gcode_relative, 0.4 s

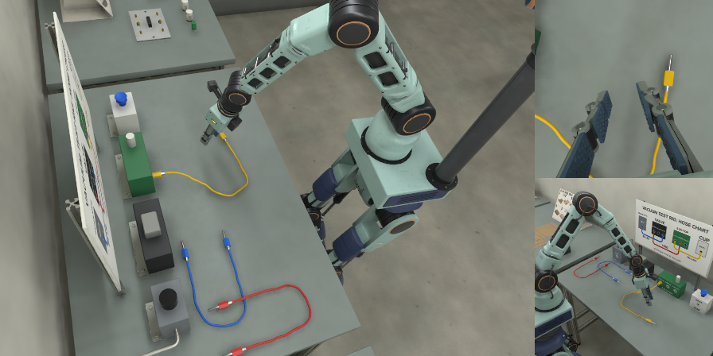R 501 -204 95, 21 -27 -94, -78 -62 0, 38. Camera 642 589 1061, -24 -52 -82, -96 24 13

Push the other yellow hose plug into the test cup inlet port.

G91 G1 X-49.3 Y-26.6 Z-20.5 A-0.1 B-0.3 C-14.0 S38.5
